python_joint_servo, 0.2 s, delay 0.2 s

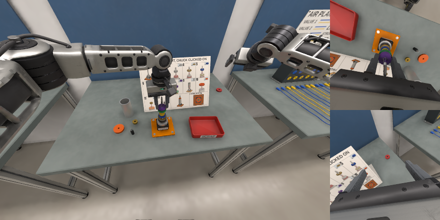R joints 87 58 -80 96 47 -70 -120, 616 -349 286, 73 -22 -64, -30 -96 0, 110. L joints 95 12 -99 79 96 -83 -103, 479 14 166, 0 0 -100, -20 98 0, 34. Torso joints 484. Base. Head 0 46. Camera 120 0 508, 70 0 -72, 0 -100 0
right.servo_j([1.520, 1.005, -1.395, 1.673, 0.822, -1.216, -2.087])
right.gripper.move(0.110)
left.servo_j([1.653, 0.217, -1.732, 1.381, 1.678, -1.444, -1.794])
left.gripper.move(0.034)
torso.move(0.484)
base.move(0.000, 0.000, 0.000)
head.move(-0.001, 0.802)

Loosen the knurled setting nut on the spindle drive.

right.servo_j([1.518, 1.004, -1.395, 1.672, 0.821, -1.214, -2.086])
left.servo_j([1.664, 0.214, -1.751, 1.382, 1.690, -1.430, -0.909])
left.gripper.move(0.021)
head.move(-0.002, 0.801)
